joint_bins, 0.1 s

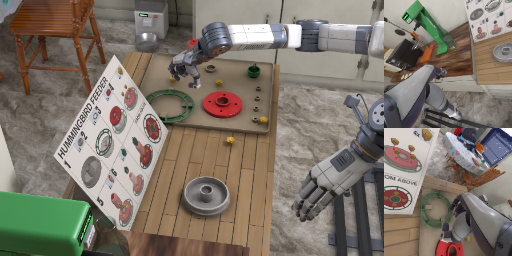R joints 24 64 -12 91 32 -88 64, 529 -593 137, 0 1 -100, 49 -87 -1, 22, tips 16 21 107, 17 73 108, 6 43 75, -10 40 66, -22 39 59. L joints 105 31 -91 127 -113 91 -84, 457 47 272, 0 0 -100, -100 0 0, 96, tips 15 12 123, 21 -106 124, 4 -106 125, -13 -107 122, -28 -104 102. Torso joints 739. Base. Camera 958 630 1099, -26 -70 -66, -94 35 0

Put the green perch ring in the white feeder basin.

116 130 129 127 131 144 123 65 128 128 128 128 128 128 128 128 128 128 128 128 128 128 128 128 128 128 128 128 128 128 255 128 128 128 128 128 128 128 128 128 128 128 128 128 128 128 128 128 128 128
